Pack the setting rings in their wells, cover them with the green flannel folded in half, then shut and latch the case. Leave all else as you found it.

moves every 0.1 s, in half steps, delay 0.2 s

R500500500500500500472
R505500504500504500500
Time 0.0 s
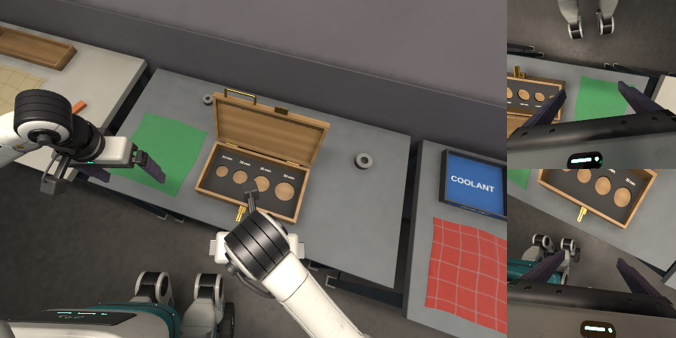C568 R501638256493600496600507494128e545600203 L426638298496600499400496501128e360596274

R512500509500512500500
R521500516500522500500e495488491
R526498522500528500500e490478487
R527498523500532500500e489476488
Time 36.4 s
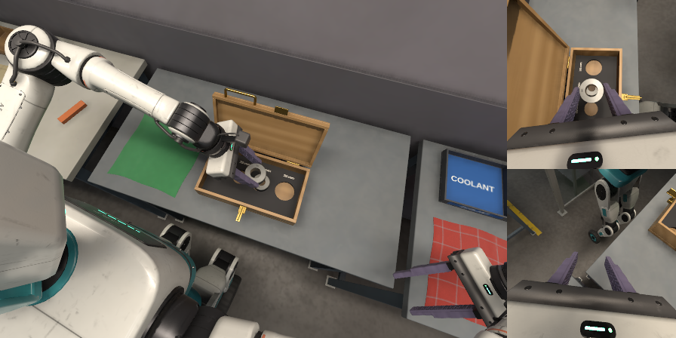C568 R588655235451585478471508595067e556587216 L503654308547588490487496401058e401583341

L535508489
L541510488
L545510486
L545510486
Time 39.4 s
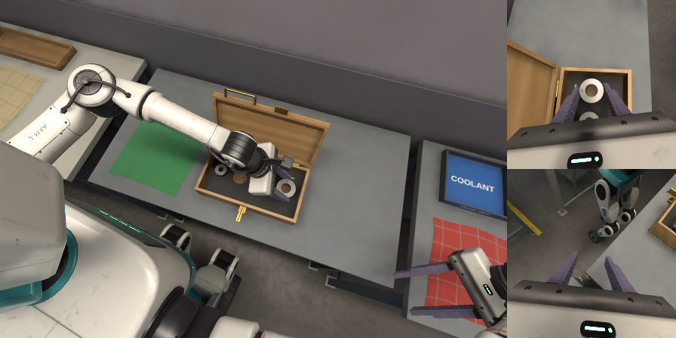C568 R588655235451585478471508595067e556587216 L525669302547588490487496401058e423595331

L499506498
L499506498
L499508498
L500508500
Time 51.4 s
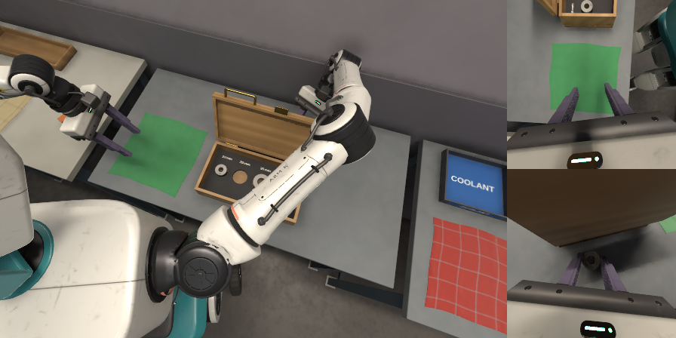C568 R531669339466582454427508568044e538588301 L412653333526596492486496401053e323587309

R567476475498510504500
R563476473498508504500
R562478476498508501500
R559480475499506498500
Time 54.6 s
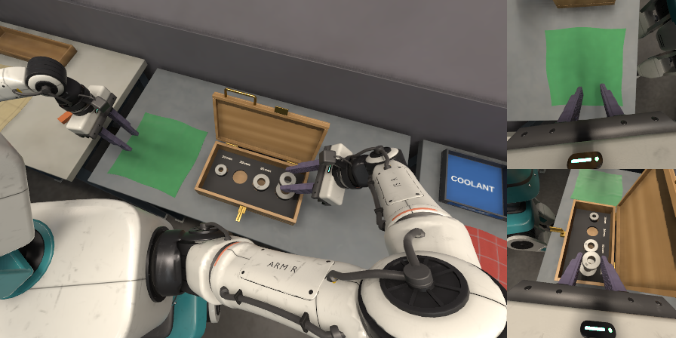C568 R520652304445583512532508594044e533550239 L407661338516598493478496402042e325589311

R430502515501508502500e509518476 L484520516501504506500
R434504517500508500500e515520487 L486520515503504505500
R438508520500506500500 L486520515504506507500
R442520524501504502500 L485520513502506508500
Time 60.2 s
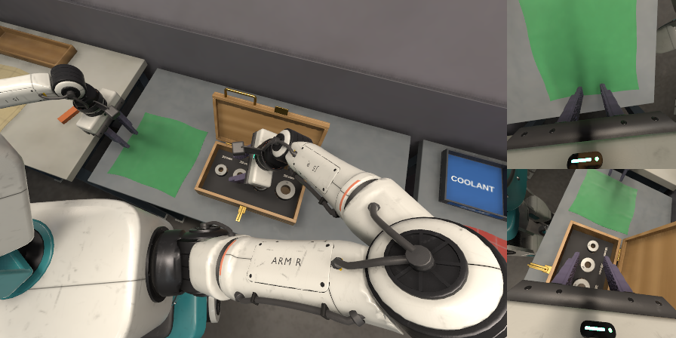C568 R486657314455589511514495599058e537552247 L397674347503600495467496406042e328593313

R479494503511470491500 L500502500498500497500
R479494503514470492500
R479494503514470492500 L500502500499500498500
R478494506511470491500 L500502500499500498500
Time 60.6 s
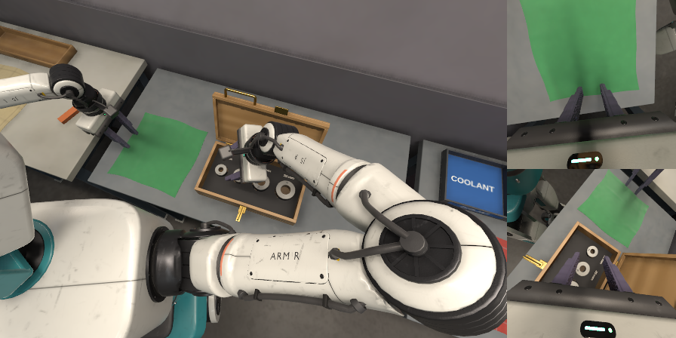C568 R481656315459591509490486598058e536551251 L398674347505600494467496406042e327594313

R478494506511470491500
R481494507513470490500
R480494505513470490500
R480494505511470491500e501504518
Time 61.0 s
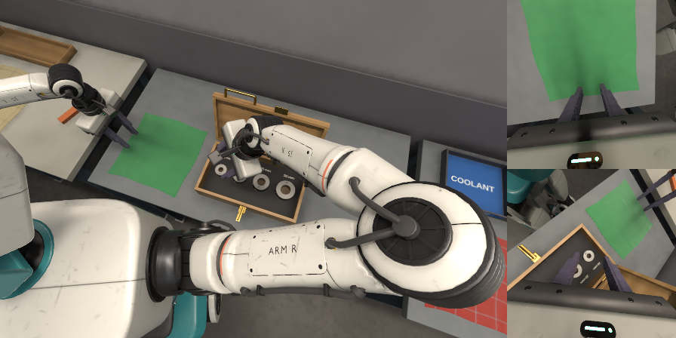C568 R476654316464593509466478592058e536551255 L397675347506600493467496406042e327595313

R480496505512470493500e510512517
R481496507512470493500e514516520
R479498508511470491500
R479502508509470492500
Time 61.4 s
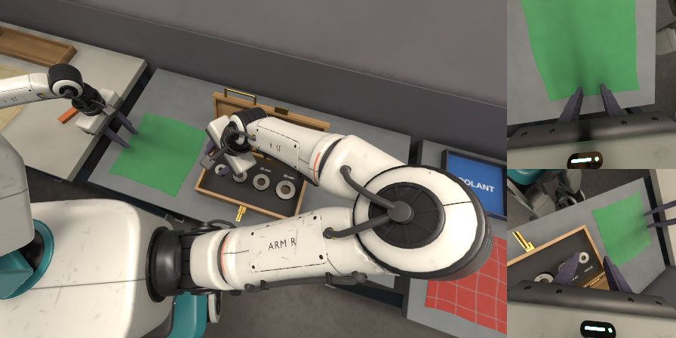C568 R471653317468594509444474579058e536551259 L398675347506600493467496406042e327595313

R479502508510470494500
R479502508510468494500
R479502508510468494500
R479504508510470494500
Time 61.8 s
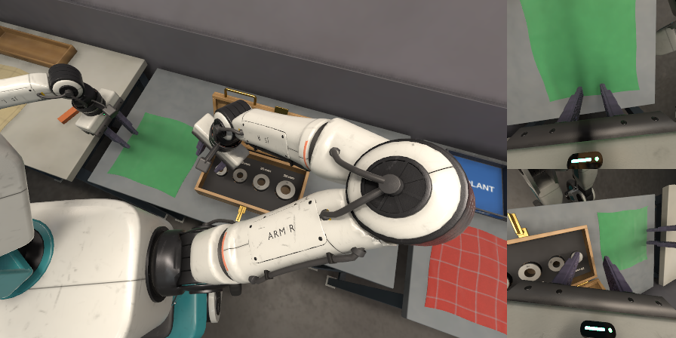C568 R467653319472596510426472561058e535552265 L397675347506600493467496406042e327595313

R479504508509468492500
R479502508508468493500e499512535
R480502509509468495500e507522533
R481502511510470494500e500514532
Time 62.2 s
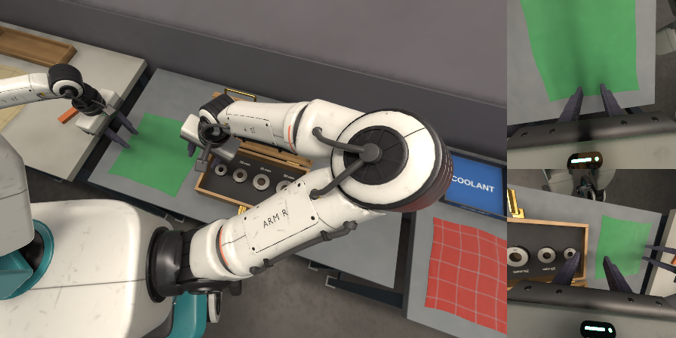C568 R462654320476596510412474539058e532551273 L397675347506600493467496406042e327595313

R480502509509470492500e496512533
R479502508508468493500
R482504508509468495500e492510530
R480504509510468494500e495512531
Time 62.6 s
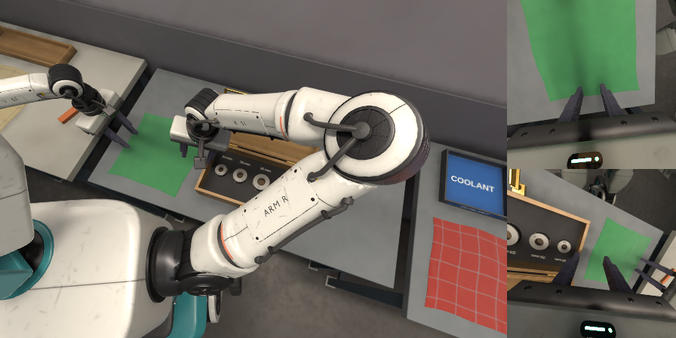C568 R457654322478597511404477515058e532554280 L397675347506600493467496406042e327595313

R479504508510468494500e496516533
R479502508509470492500e495518531
R482502508508470493500e495518531
R485508506508468493500
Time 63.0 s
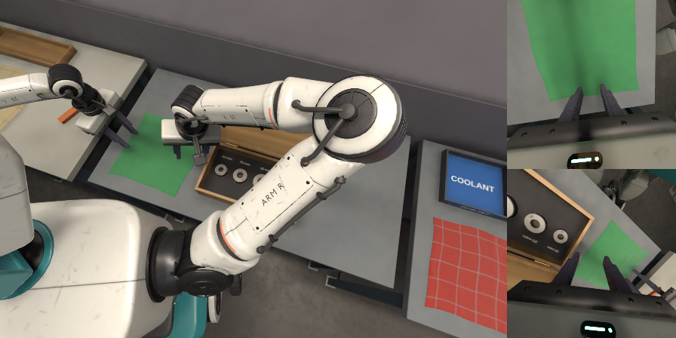C568 R453655324480597513402482489058e530557287 L397675347506600493467496406042e327594313

R489514504506468494500e492516530
R489520504506468494500e497528532
R490522506504468495500
R491522505504466495500
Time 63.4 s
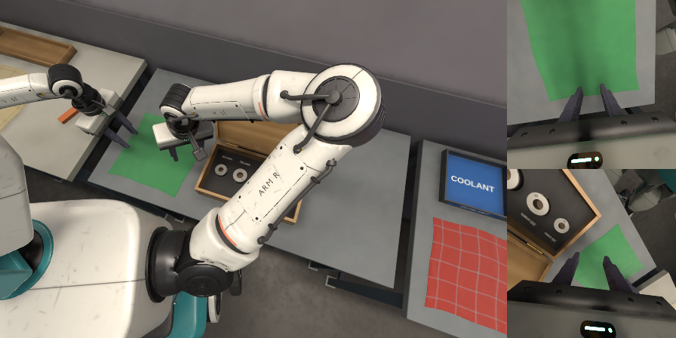C568 R450657325483598513407488465058e528560294 L397675347506600493467496406042e327594313

R491522505506466494500
R491524505506468494500
R490524503504468495500
R490522503503468494500
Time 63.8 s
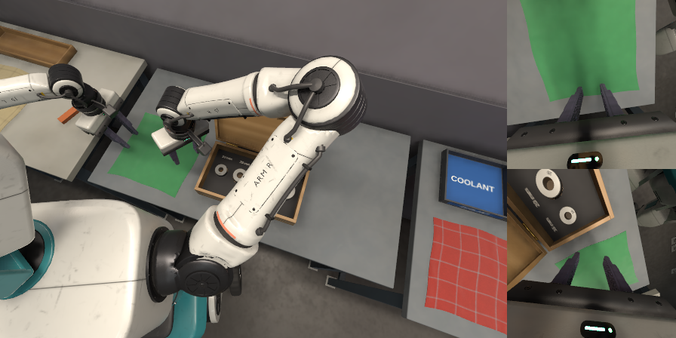C568 R448663327484598513419494442058e524563300 L398675347506600493467496406042e327595313

R491522505505468493500
R493524504506468494500
R493524504504466495500e488518523
R493522504504466495500e492528526
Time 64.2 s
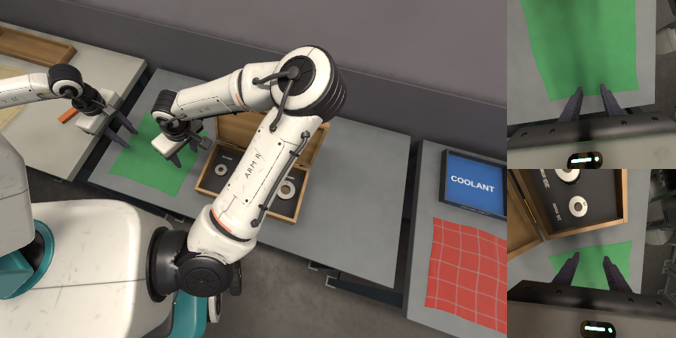C568 R446668327486598512436500424058e519565306 L397675347506600493467496406042e327595313

R493522504504470495500e493530525
R495518503504476495500
R498512504502482496500
R498506504
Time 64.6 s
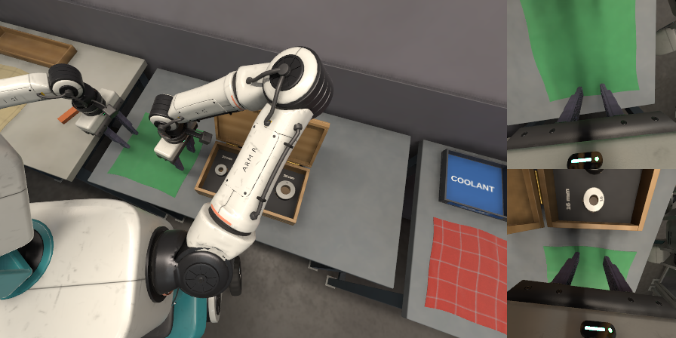C568 R444673328486598511456504410058e517570311 L397675347506600493467496406042e327594313

R498502501
hold
hold
R502502499500500500484 L500502500
R503504501 L500506500
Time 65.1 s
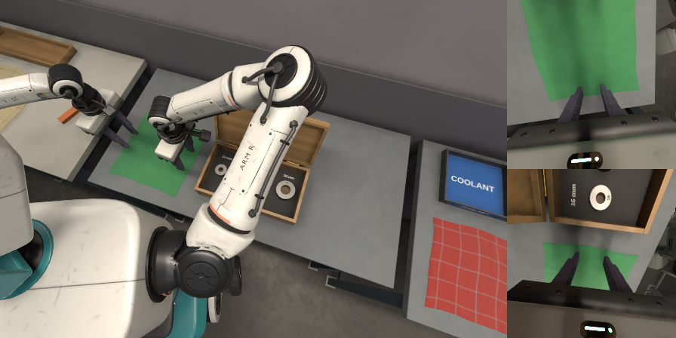C568 R444674329487598512461506408058e515571313 L398675347506600493467496406042e327594313

R501506502 L500510500
R498508501 L500510500
R500510500e500510504 L502510499
R501510502 L502512499
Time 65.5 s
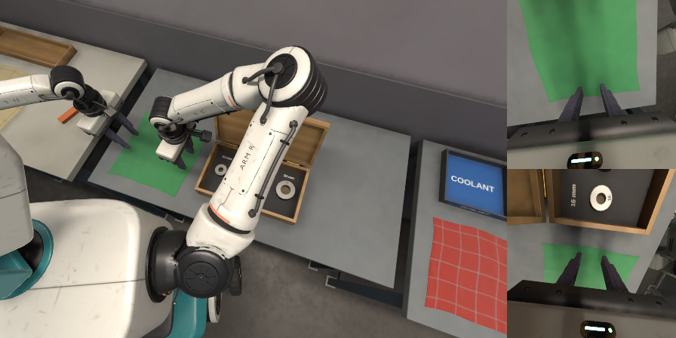C568 R444675329487598511461506408042e515571313 L397676347506600493467496406042e327595313

R501508502 L502512499
R500508500 L500510500
R500508500 L500508500
L500506500
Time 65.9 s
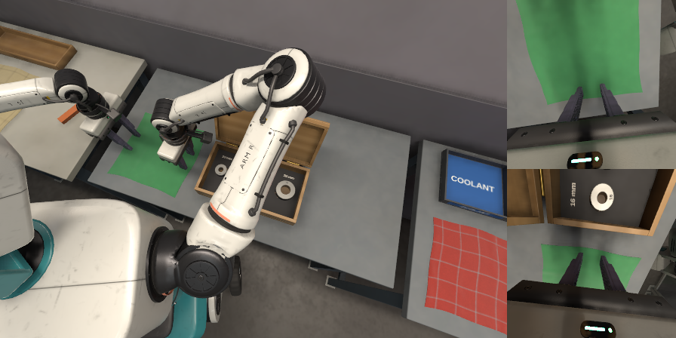C568 R444677329487598511461506408042e515573314 L398678347506600493467496406042e327596313

hold
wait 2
R500502500 L500502500
R500504500 L500504500
R500506500 L500506500
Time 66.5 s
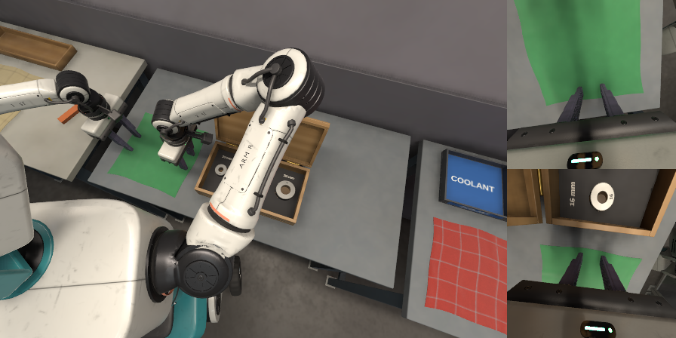C568 R444678329487598511461506408042e515573314 L398680346506600493467496406042e327597314

L500506500
R500504500 L500506500
R498506501
R498508501
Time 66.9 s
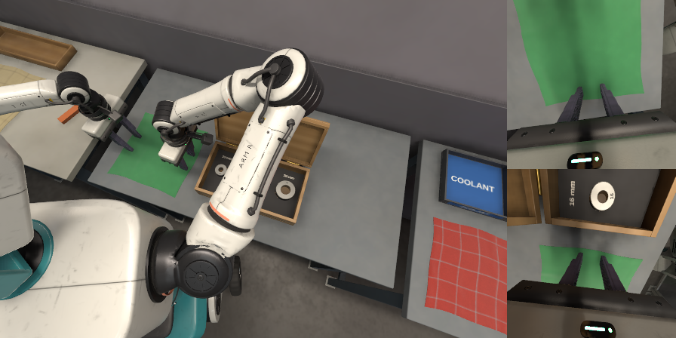C568 R444679329487598512461506408042e514573315 L398680346506600494467496406042e327597314

R500506500500500500500
L500508500
hold
R500504500 L500506500
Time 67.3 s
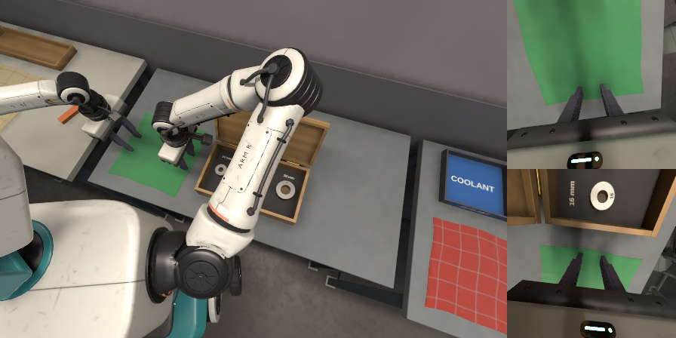C568 R444679329487598512461506408042e514573315 L398680346506600494467496406042e327597314

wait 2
R500504500500500500490 L500506500499500498490
R498504501500500500490 L500506500499500498490
R498506501498500501490 L500506500500500500490
hold
R500504500500500500490
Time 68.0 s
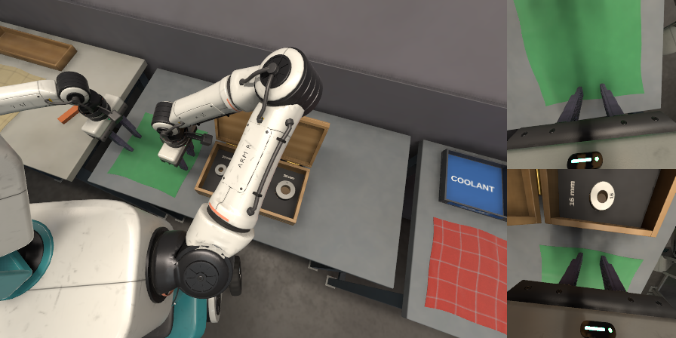C568 R444679329488598512461507408042e514573315 L398680346506600494467496406042e327597314

R500504500500500500490 L500506500499500498490
R502504499498500501490 L500506500499500498490
R502506499498500501490 L500506500500500500490
R500506500500500500493
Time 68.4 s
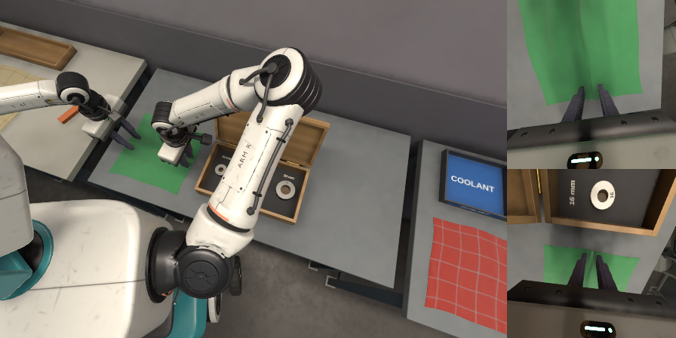C568 R444679329488598512461507408023e514573315 L398680346506600494467496406033e327597314

R500506500500500500493
R502504499 L500504500500500500490
L500506500500500500490
R502506499 L500506500499500498493
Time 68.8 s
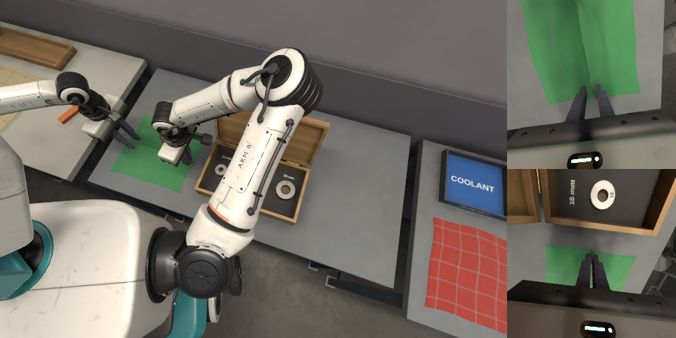C568 R444679329487598512461506408006e514573315 L398680346506600494467496406024e327597314

L500506500499500498493
hold
L499506498
hold
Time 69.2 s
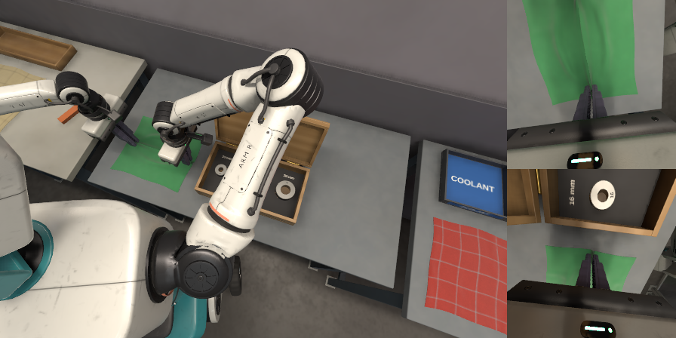C568 R444679329487598512461506408005e514573315 L398680347507600494467497406006e327597313

hold
hold
hold
R502504499
hold
R502506499
hold
hold
hold
L499508498
hold
L498506497
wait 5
R502504499
hold
R502506499 L499508498
hold
L499506498
hold
hold
hold
hold
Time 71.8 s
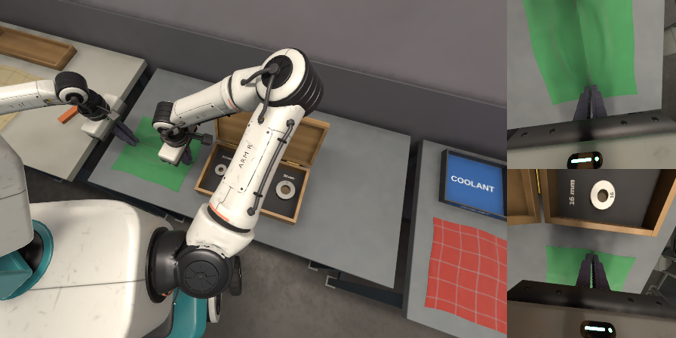C568 R444679329487598512461506408005e514573315 L398680347507600494467497406006e326598313

hold
hold
hold
L499508498
hold
L499506498
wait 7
R502504499
hold
hold
Re506514503
R502502499 L497504499
hold
hold
hold
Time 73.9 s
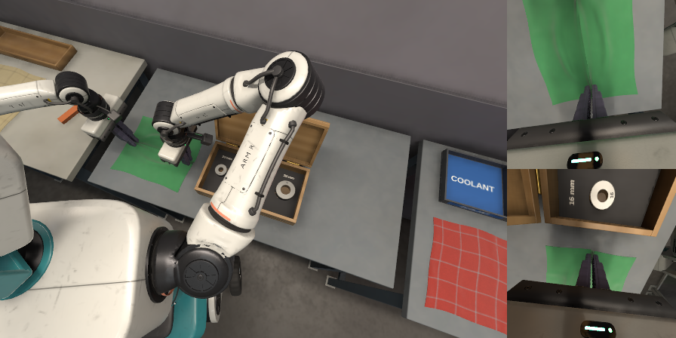C568 R444679329487598512461506408005e515575315 L398680347507600494467497406005e326598313

R503502501499500498495
hold
hold
hold
hold
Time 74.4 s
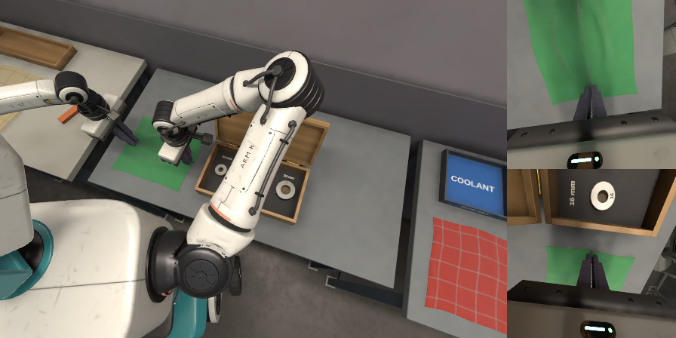C568 R444679329487598512461506408003e515575315 L398680347507600494467497406005e326598313

hold
L499502498
R499500498
L499502498499500503495
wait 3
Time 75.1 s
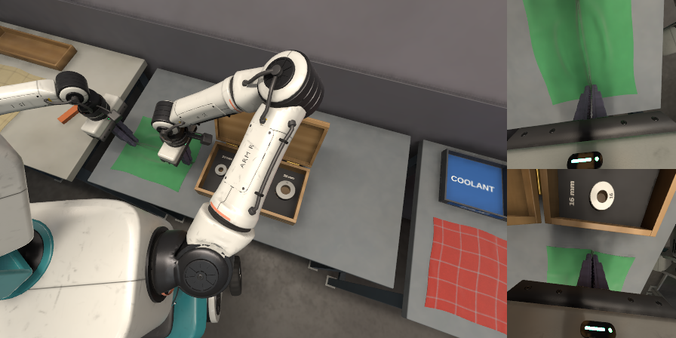C568 R444678329487599512461506408003e515575315 L398680347506600494467496406005e327597313

hold
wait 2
R501492502503498501500 L497496499500502500500
R501484502 L499488498
R500476500503500501500 L500476500502500499500
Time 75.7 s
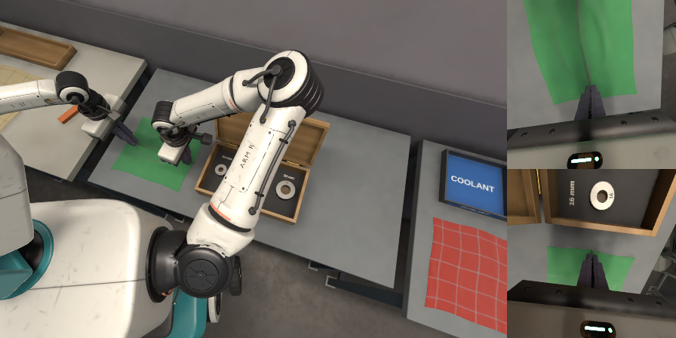C568 R444678329487598512461506408003e515574315 L398680347506600494467496406003e327597314

R499470498503500501500 L501468502
R502462499503500498500 L501462502503500498500
R502458499503500498500 L501458502
R502458499503500498500 L500458500503500498500
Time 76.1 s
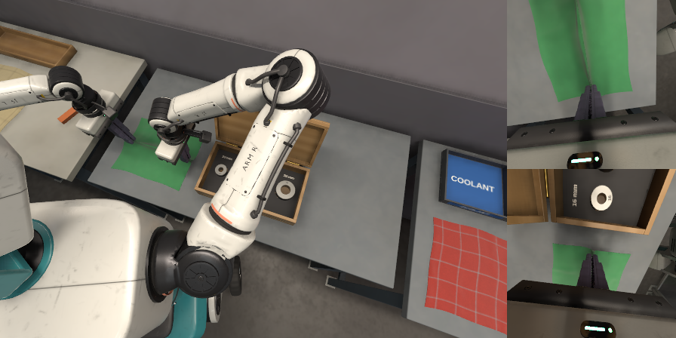C568 R444672329487598514462508408003e516572313 L398674346507600495466497406003e326595313

R502460499503500498500 L501460502
R502460499 L501460502504500500500
R500460500502500499500e508488486 L500460500504500500500
R501460502503500498500 L500458500503500498500
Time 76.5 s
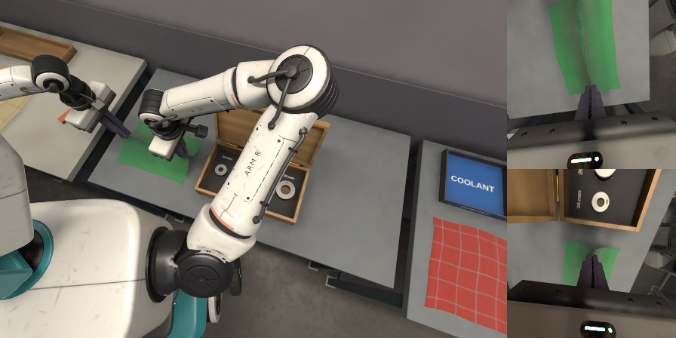C568 R444663329488598517462511408003e518567309 L398665347508600497466500406003e324591311

R501460502505498497500 L502458499503500498500
R499460503505496497500 L500458500504498500500
R503460505505496497500 L500460500506496499500
R505460509506494499500 L502460499508494498500
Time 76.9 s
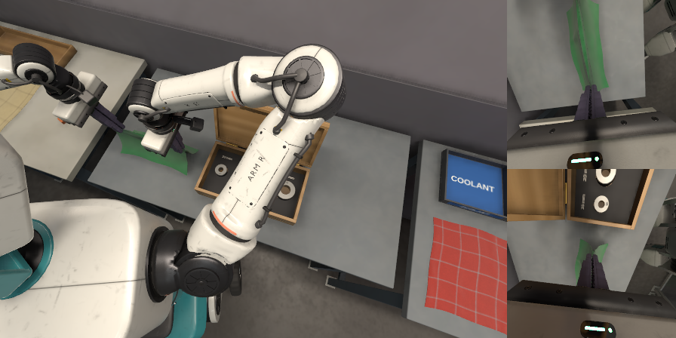C568 R444654329489597520463515408003e519563305 L398656347510600501466504406003e323587310

R505460513508492498500e510494485 L502462496508492498500
R508462514510490497500 L504460495508490498500e495474487
R512462516510490497500 L504460495510488497500
R512460516510488497500 L506460494510488497500
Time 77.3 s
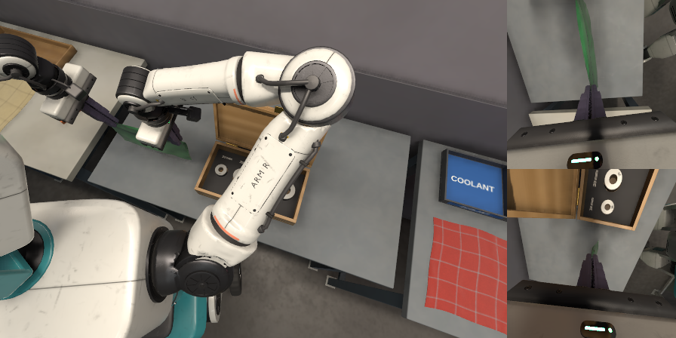C568 R445645331489596525468520408003e521560301 L399647346511599507472510405003e322583307

R512460516511488496500 L506462494510488497500
R511464515510488497500 L504466495510488497500
R507470512508490498500 L502470496508490498500
R505478509506492499500 L502478496506492499500
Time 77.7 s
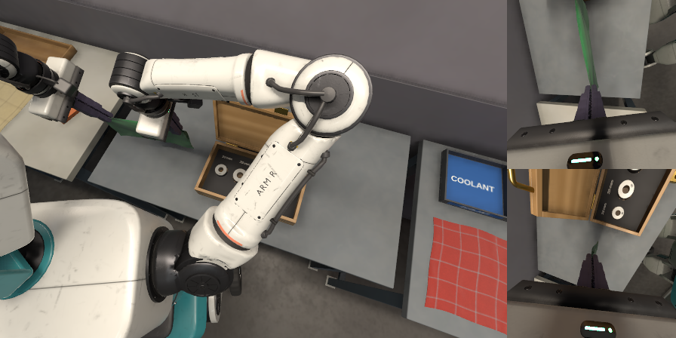C568 R448637334489594531477528407003e523559297 L400638345512598515481518403003e320577305

R504484507506494499500 L501486497504494500500
L500492500
R503498501
L500500500
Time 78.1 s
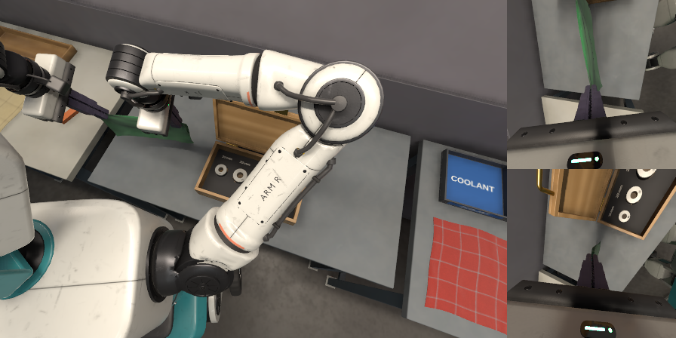C568 R449632336488593535482533407003e525558295 L400634344512597520486522403003e320574303

hold
hold
hold
hold
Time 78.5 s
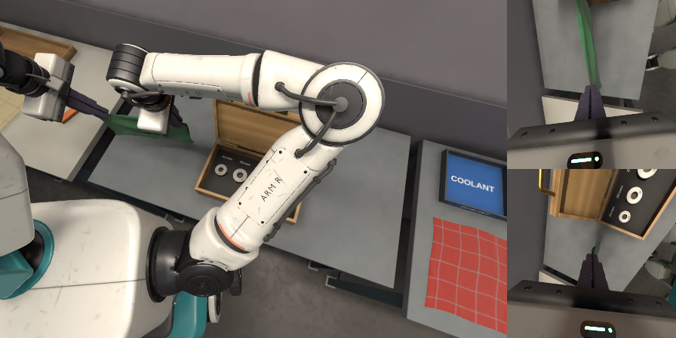C568 R449632336488593535482533407003e526558294 L400634344512597520486522403003e320574303

hold
hold
hold
hold
B499500494
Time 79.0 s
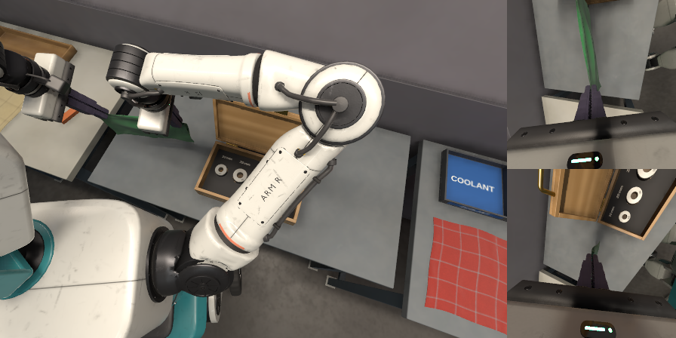C568 R449632336488593535482533407003e526558294 L400634344512597520486522403003e320574303

R500500500 B496500481
B492500466
R503500498 B488500452
L502498499 B486501441
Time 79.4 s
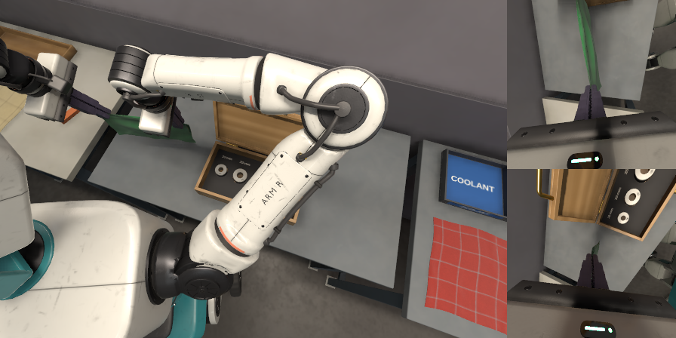C568 R451632335489593535480533408003e527558291 L403634344513597520484522404003e322574305

L502500499 B485501434
R502500499 B484501430
L500500500 B484501430
R502500499500502500500 B485501434
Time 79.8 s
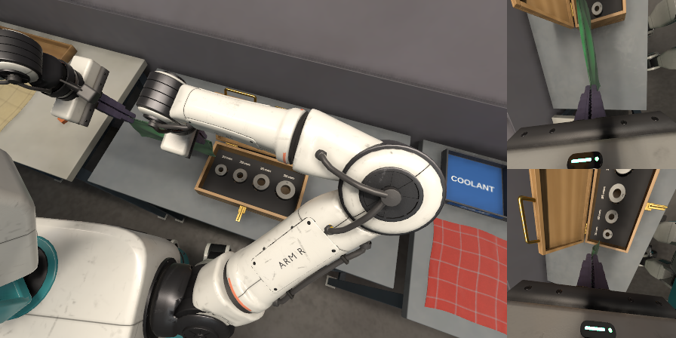C568 R468632322495593537464533412003e535558266 L422634340516597517468522408003e335574315

B487501442
R498500501 B489501453
B492500466
B496500481
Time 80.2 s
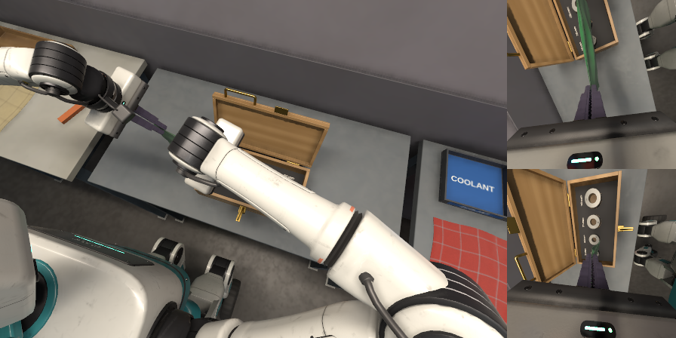C568 R485632304502593537447533422003e539558236 L443634331519597514450522416003e353574324

R499500503
L498502504
L497500502
hold
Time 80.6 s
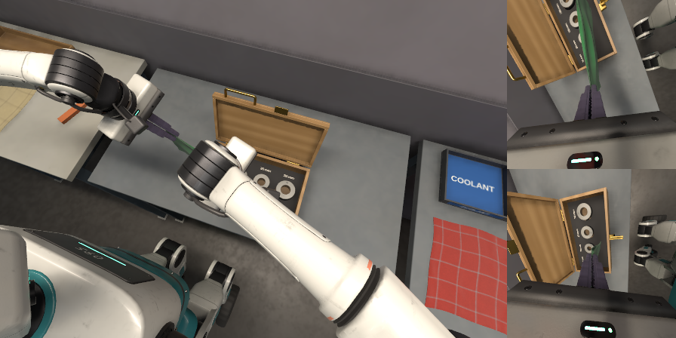C568 R489632297505593537442533426003e538558226 L449634327520597513444522420003e359574326

hold
hold
hold
R500500500
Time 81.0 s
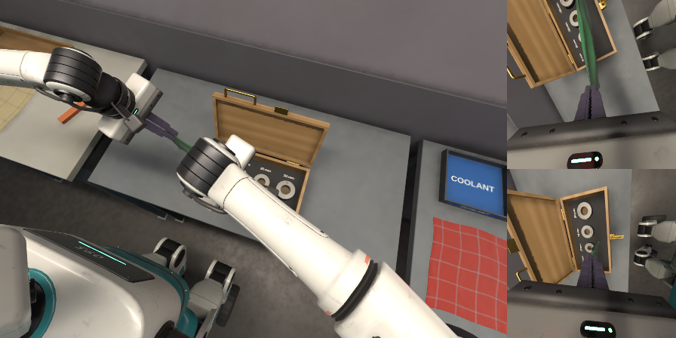C568 R489632298505593537442533425003e538558226 L449634327520597513445522420003e358574326

hold
L500500500
hold
hold
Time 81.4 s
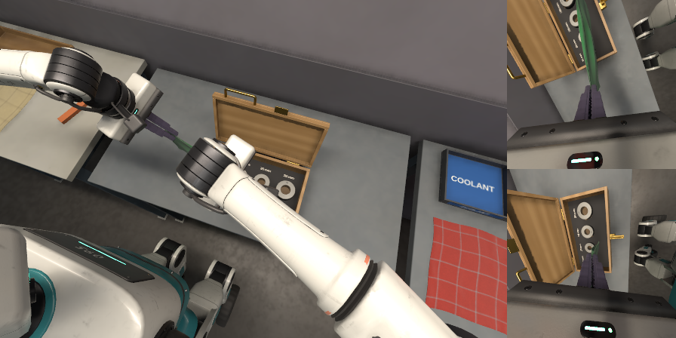C568 R489632298505593537442533425003e538558226 L449634327520597513444522420003e358574326

hold
hold
hold
hold
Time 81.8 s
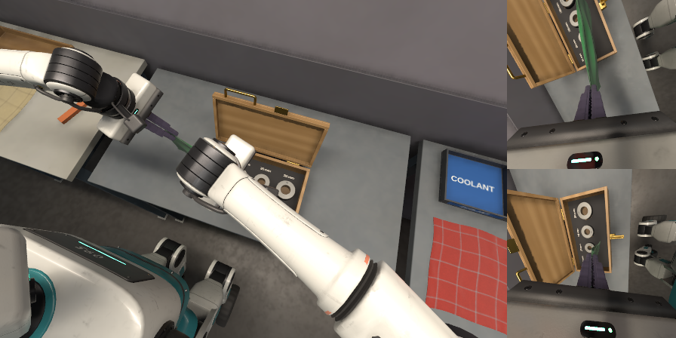C568 R489632298505593537442533425003e538558226 L449634327520597513444522420003e359574326

hold
R508500502 L504500500500498500500
R516500504499498498500 L510498501501496502500
R526500506499496498500 L517500502503494501500
R532500507500494500500 L522502501502494499500
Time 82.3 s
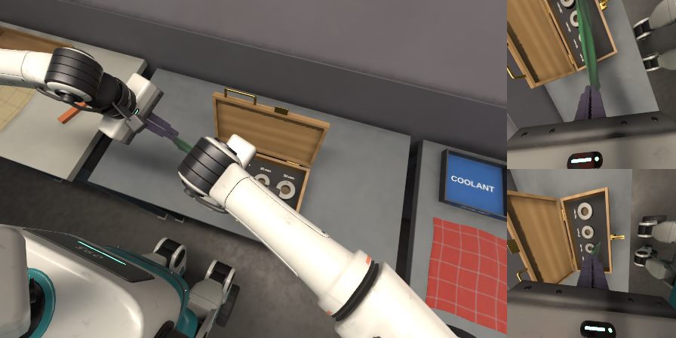C568 R490632298505593537442533425003e538558226 L450634327520597513445522419003e359574326

R536500510502492499500 L526500501502494499500
R539500512502492499500 L532498503500492500500
R540502514499492498500 L532498503500492500500
R540502514501492497500 L531500501502492499500
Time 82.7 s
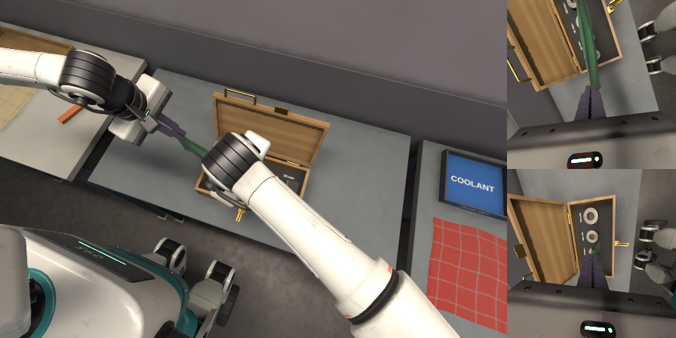C568 R497632300503593537446533422003e542561223 L455633327519597515449523417003e364573326

R539500515502492499500 L531500501502492499500
R540498514502492499500 L532500503502490499500
R539500512502492499500 L532502503503490501500
R538502513502494499500 L531502501503492501500
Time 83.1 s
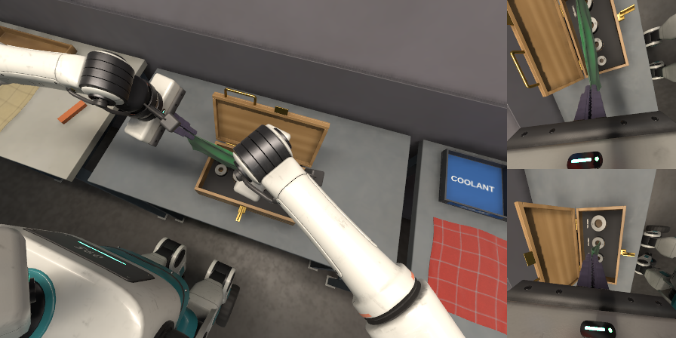C568 R505632303501593538452534419003e545565221 L462633328519597516455523414003e372572325

R537502516501494497500e510518497 L531498501502492499500
R539500515501492497500 L531498501502492499500
R539498515502492499500 L531500501502492499500
R539498512502492499500 L531500501502492499500
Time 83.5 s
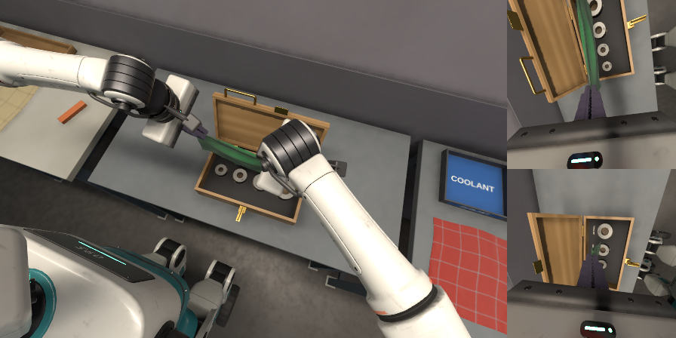C568 R514633306500592539457535417003e547569219 L469633328517597518461524411003e380571324

R538500513502492499500 L530502504502492499500
R535504517500492500500 L528504505502492499500
R534506519499494498500 L527506507500494500500
R532508519501496497500 L524508509500494500500
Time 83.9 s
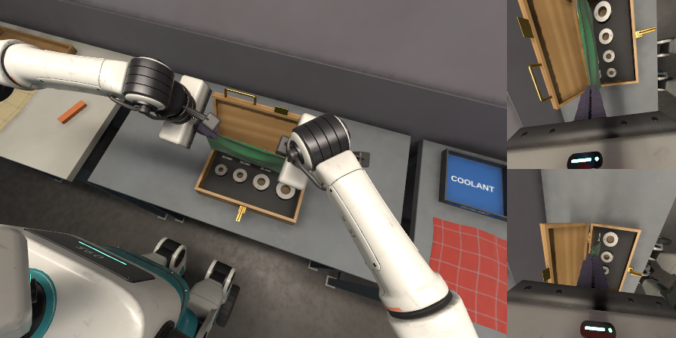C568 R522633309497592539462535415003e549572218 L476634328517596520466525409003e387571322

R524514514502496499500 L517516509
R518520511 L511522507502498499500
R511524507 L506524506
R504524502 L502524503
